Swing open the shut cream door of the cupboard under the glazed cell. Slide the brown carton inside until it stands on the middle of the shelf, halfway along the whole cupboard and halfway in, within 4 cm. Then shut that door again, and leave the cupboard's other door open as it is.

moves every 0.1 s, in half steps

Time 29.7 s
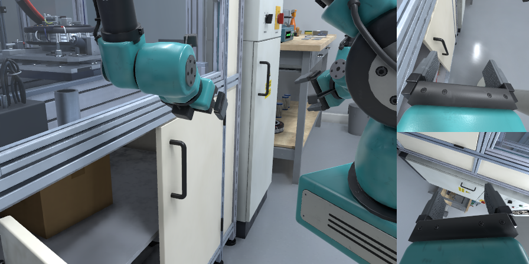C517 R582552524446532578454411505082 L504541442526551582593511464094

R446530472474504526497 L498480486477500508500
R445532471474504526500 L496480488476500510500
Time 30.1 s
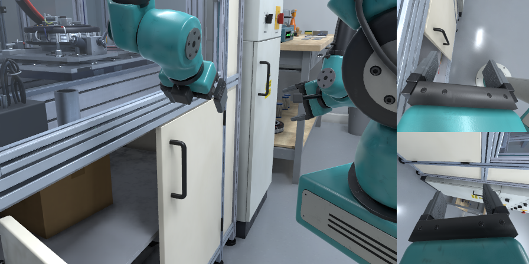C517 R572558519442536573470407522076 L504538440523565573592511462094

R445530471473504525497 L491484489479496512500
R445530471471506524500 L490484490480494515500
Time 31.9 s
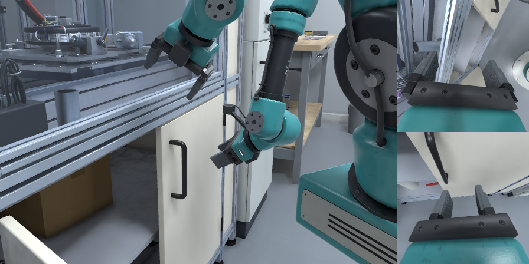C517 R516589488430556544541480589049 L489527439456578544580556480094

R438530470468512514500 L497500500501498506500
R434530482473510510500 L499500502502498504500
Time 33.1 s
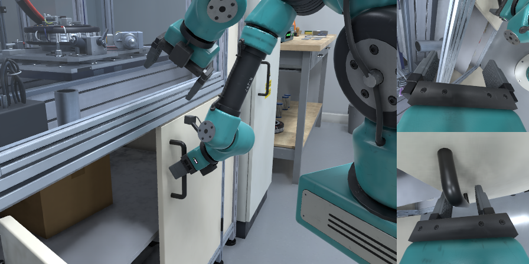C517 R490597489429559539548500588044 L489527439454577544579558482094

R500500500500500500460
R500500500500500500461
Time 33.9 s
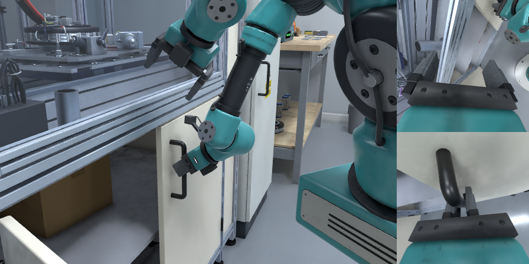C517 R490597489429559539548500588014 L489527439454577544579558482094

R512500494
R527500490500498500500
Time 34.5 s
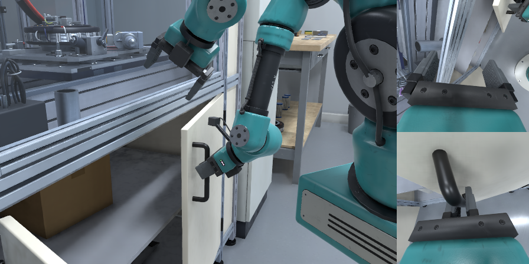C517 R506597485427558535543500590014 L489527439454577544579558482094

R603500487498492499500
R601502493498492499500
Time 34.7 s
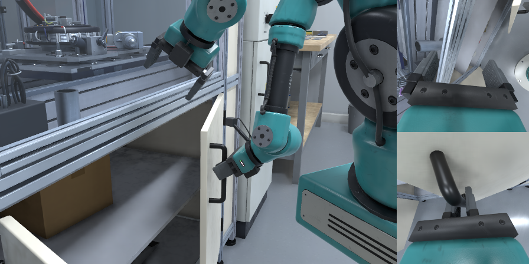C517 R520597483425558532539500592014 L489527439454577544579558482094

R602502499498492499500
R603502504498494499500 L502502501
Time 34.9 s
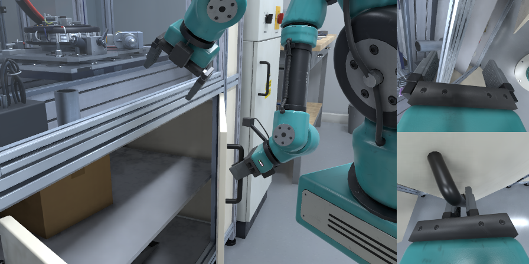C517 R531597483424559529536499593014 L489527439454577544579558482094

R605500511498494499500 L506516509496502502500
R604500515500492500500 L510534517494504505500
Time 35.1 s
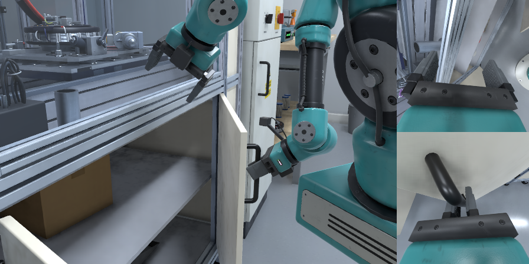C517 R542597483424559527533499594014 L490530441453577543578559480094

R603500521500492500500 L517558532494506508500
R601500528500494500500 L521578542492508511500
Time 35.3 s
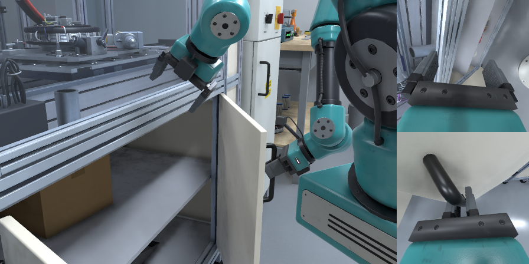C517 R553597485423559524529499596014 L491537445452577542576561476094

R600500532500494500500 L524592549495506514500
R598500538500494500500 L524596552498506516500
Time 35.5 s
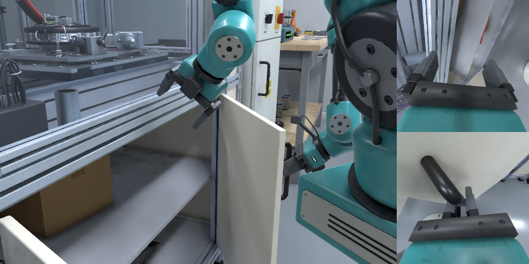C517 R564597489422559522526499596014 L494547450449575542572564474094

R598502545500494500500 L522598555503506517500
R594502550500494500500 L518596557508506516500
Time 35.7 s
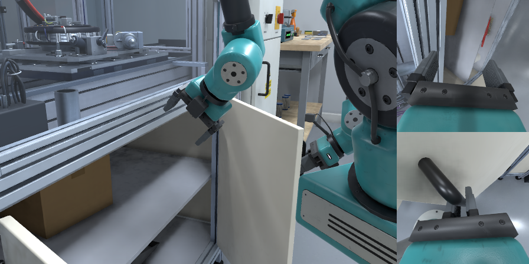C517 R575597493421559519523499597014 L496558456445571544567569473094

R591500555500492500500 L514594559517504514500
R587500560500492500500 L509594563522504513500
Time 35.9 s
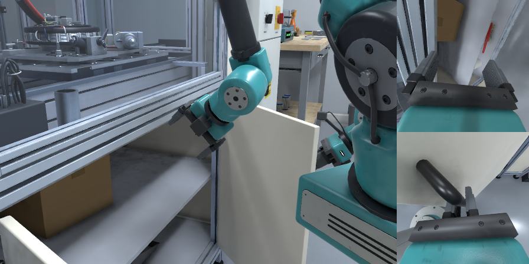C517 R584597498421559517520499598014 L497568463442565550563574477094

R586500566500494500500 L502590566528504513500
R582500571500494500500 L497582566532504513500
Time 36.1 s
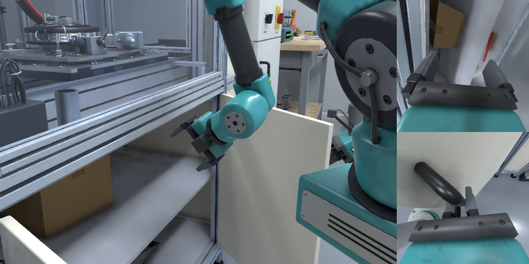C517 R594597505420559514517499599014 L497578470440556557559579484094

R579500576500494500500 L494572567536504511500
R574500579498494499500 L492564563539506508500
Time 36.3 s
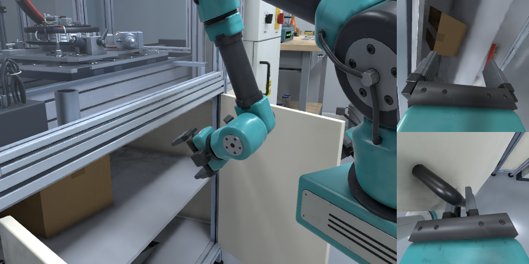C517 R602597512420559512514499599014 L497585477439545565556583494094

R570500582498492499500 L487554557537506507500
R564500582498492499500 L484546553537506507500
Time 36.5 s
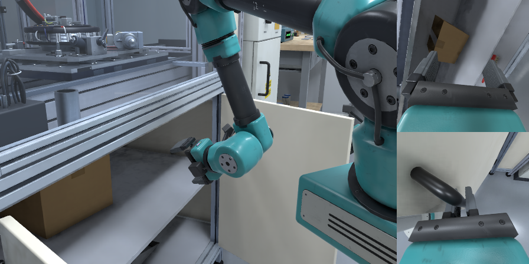C517 R610597520420559508510499600014 L495591483440535572554584504094

R549502572498496499500 L484538550538508505500
R534502556500498500500 L485532546538508505500
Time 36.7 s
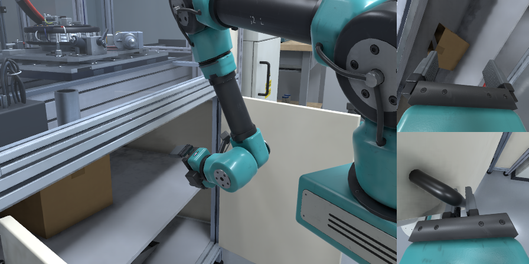C517 R615597527419559507508499600014 L493595489441523578552584515094

R518502537 L485526538534508504500
R508502523498500499500 L485522531529506504500
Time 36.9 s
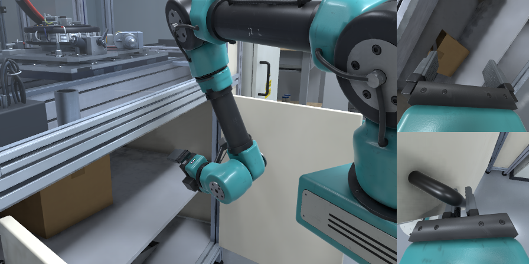C517 R617597530419559506507499600014 L493597492443515581551583521094

R501502513 L487514522525504503500
L492506514516504502500
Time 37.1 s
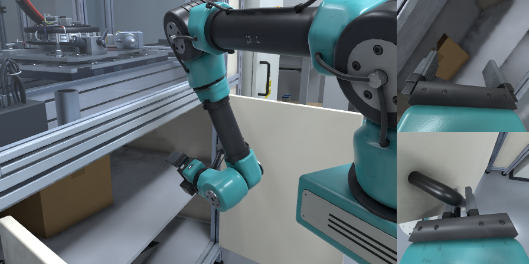C517 R618597531419559506507499600014 L491599495444505583551581529094

hold
L498500503502502501500
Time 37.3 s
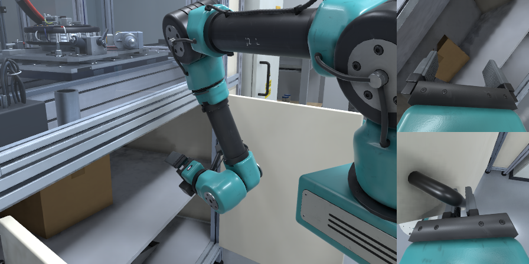C517 R618597531419559506507499600014 L491599495445504583551581530094

L499500502
hold
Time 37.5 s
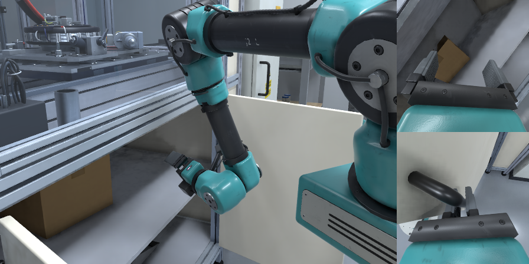C517 R618597531419559506507499600014 L491599495445503584551581530094

L497500500500498500500
L486502510499496504500
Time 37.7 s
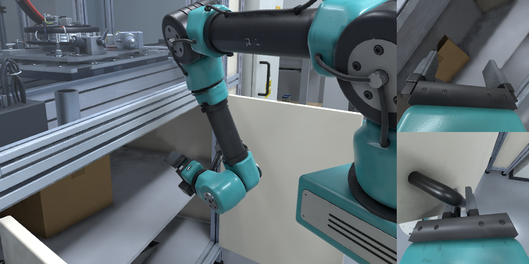C517 R618597531419559506507499600014 L490599495444503583550581530094

L474506523500494507500
L455510542499488512500
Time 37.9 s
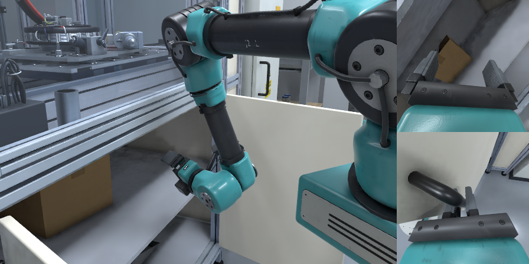C517 R618597531419559506507499600014 L486600499442501581546583532094

L439512558500484517500
L429510565502482518500
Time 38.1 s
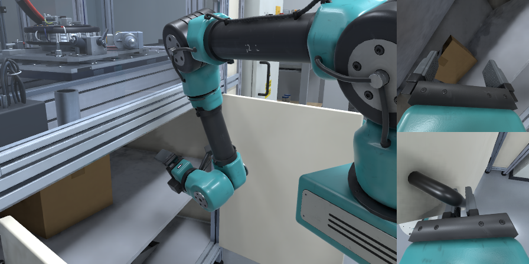C517 R618597531419559506507499600014 L479601506437497578538586535094

L421508569502480521500
L422506572502480521500
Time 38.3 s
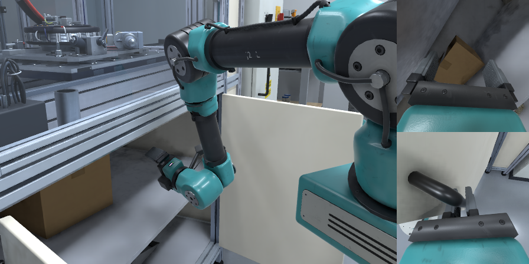C517 R618597531419559506507499600014 L473602511433492574531587537094

L423506573500480520500
L425504571498482516500
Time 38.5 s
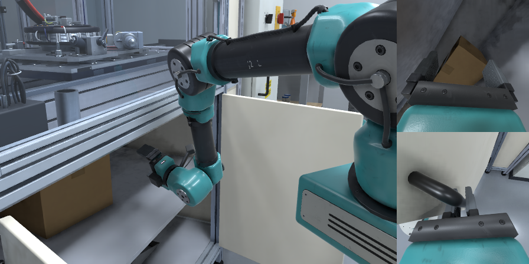C517 R618597531419559506507499600014 L462603521428485567519590540094

L421504569498482513500
L424504561496486512500
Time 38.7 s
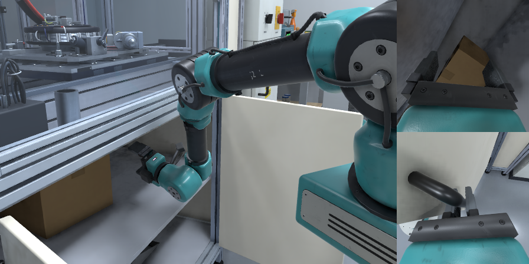C517 R618597531419559506507499600014 L453603528424482563512591540094

L430506553494488508500
R493502503 L435506547492492501500
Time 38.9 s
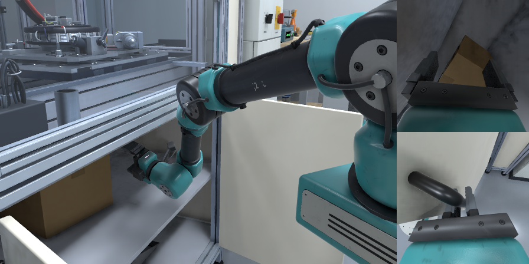C517 R618597531419559506507499600014 L446604534422482560508592538094

L437508544491496496500
L444510537489502492500
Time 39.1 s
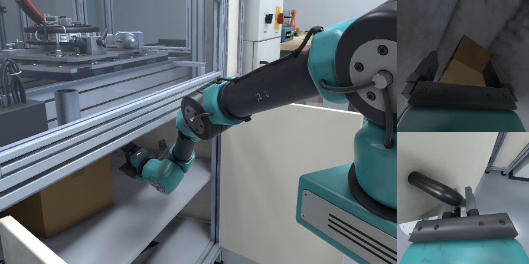C517 R618597531419559507507499600014 L439604538421485560509593535094

L452512530486506488500
L462510522488508486500
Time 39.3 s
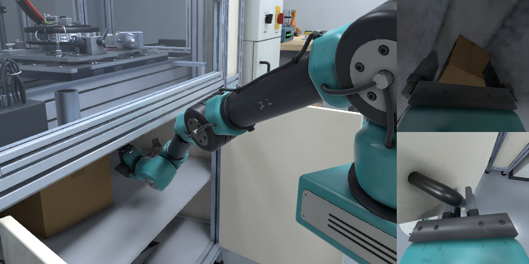C517 R618597531419559507507499600014 L434605541422492562514594531094

L476510513491508489500
L488508506496506492500
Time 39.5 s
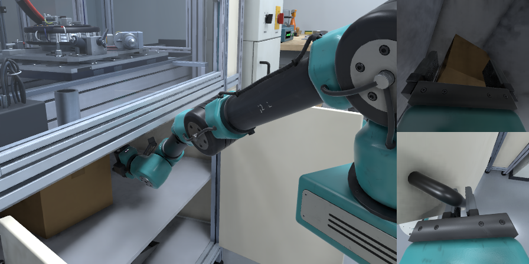C517 R618597531419559507507499600014 L432606542423496564518594528094

L496504502498502496500
hold
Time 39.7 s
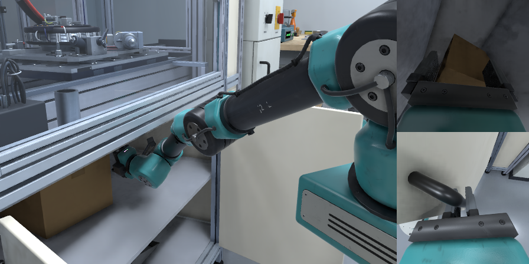C517 R618597531419559507508499600014 L432607542424497565520594527094

hold
L499510502494502501500
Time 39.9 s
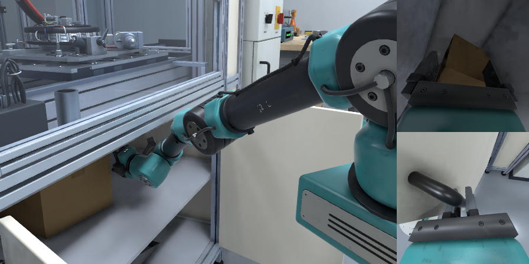C517 R618597531419559507508499600014 L432607542424498565520594527094

L498518499490504503500
L503528495492502497500
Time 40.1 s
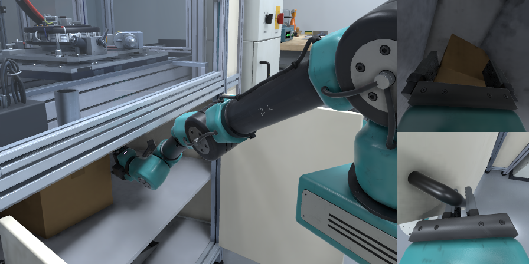C517 R618597531419559507508499600014 L432609542425500566519595523094

L509532494496498492500
L516542492496496488500
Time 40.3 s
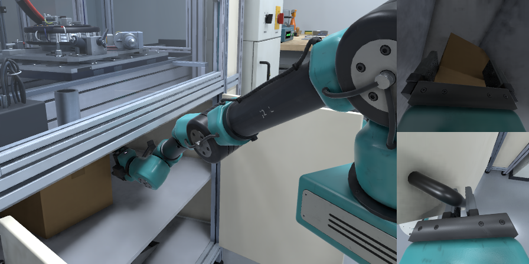C517 R618597531419559507508499600014 L432609542424501565520595522094

L525554486497496483500
L533558482497488483500
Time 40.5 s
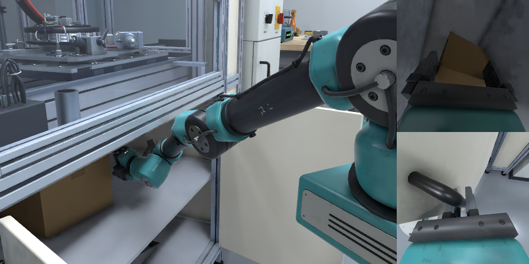C517 R618597531419559507508499600014 L432610542423503564522595522094

L540560475498476486500
L550558467499468487500
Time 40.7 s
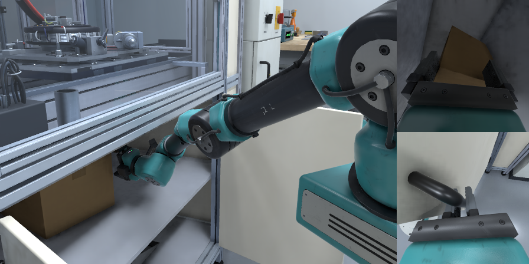C517 R618597531419559507508499600014 L434610541417503556519595524094

L557558462502464487500
L561558455506464485500
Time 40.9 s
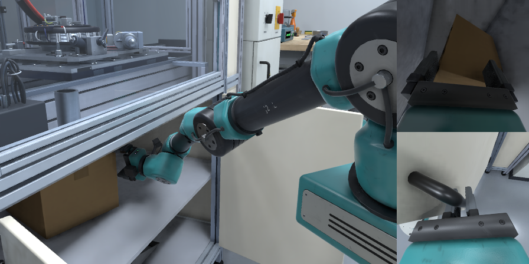C517 R618597531419559507508499600014 L438610538411503546516595526094

L564558448507470483500
L559558439507478483500
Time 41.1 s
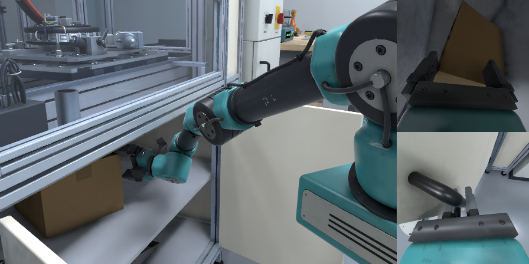C517 R618597531419559507508499600014 L442610534408503538514595529094

L550556433509488484500
L542556427509496484500
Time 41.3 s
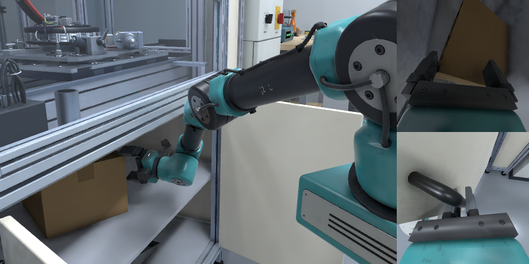C517 R618597531419559507507499600014 L446609530407502538514595529094

L532554424508500481500
L524550421512502479500
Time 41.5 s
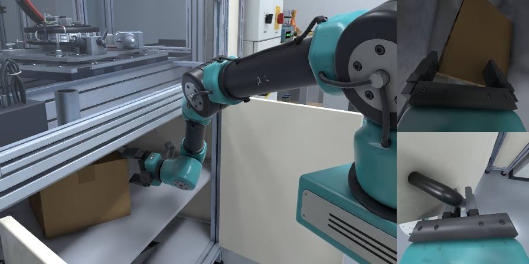C517 R618597531419559507507499600014 L449609525409502541515595529094

R496502502 L518546420516502477500
L510542421520498475500
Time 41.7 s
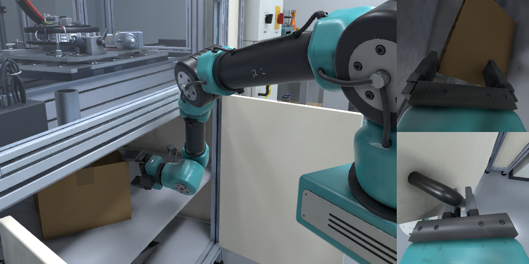C517 R618597531419559507507499600014 L451609519410502544517593531094

L506538419525496471500
L502538421527494473500
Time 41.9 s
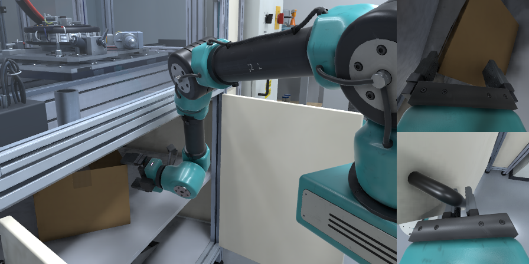C517 R618597531419559507507499600014 L451609512410502544521591537094

R493502503 L498536420524492473500
L495536420527490473500
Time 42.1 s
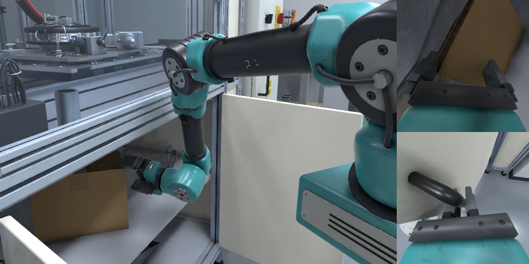C517 R618597531419559507507499600014 L451608508410502544522589541094

L496532423532490469500
L496530426535488468500
